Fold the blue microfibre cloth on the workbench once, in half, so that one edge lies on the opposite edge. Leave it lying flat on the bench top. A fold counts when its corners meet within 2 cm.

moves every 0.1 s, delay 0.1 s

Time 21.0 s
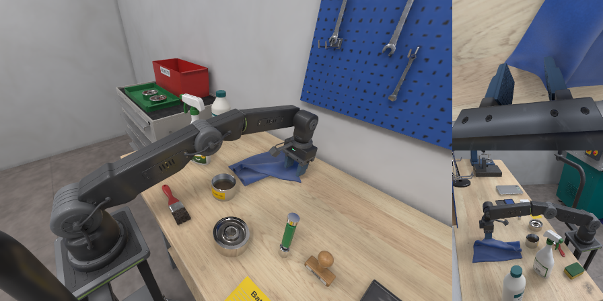C534 R560622391500600500447500585045

R500514500500499500495
R500509500
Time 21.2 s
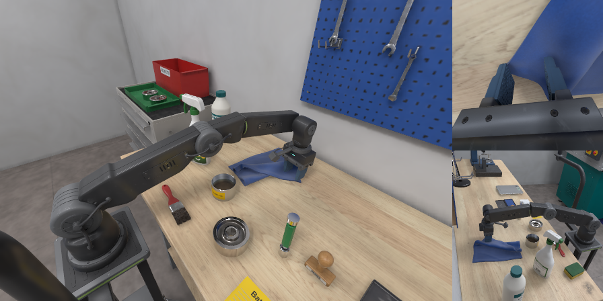C534 R560625391500600500446500584045

R500508500500500500490
R499506502500500500490
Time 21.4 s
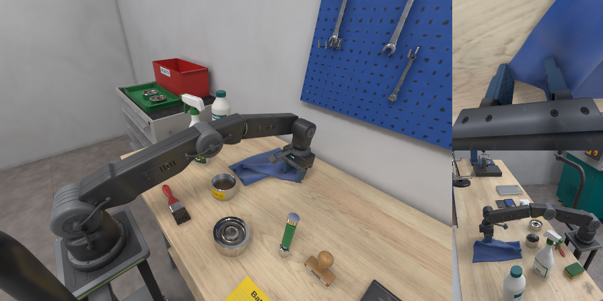C534 R560625391500600500446500584039

R497506504500500500490
R495506506500500501490
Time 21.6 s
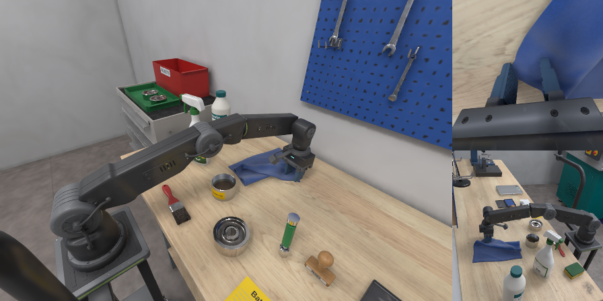C534 R560625392500600500446500584030

R495506507499501501490
R494506508499500501490
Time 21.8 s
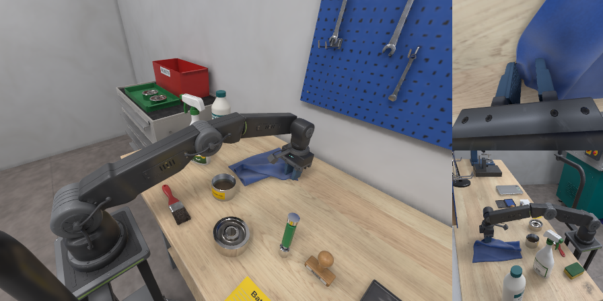C534 R559625393500600501446500584020

R495505507500500500492
R496506505500500500493
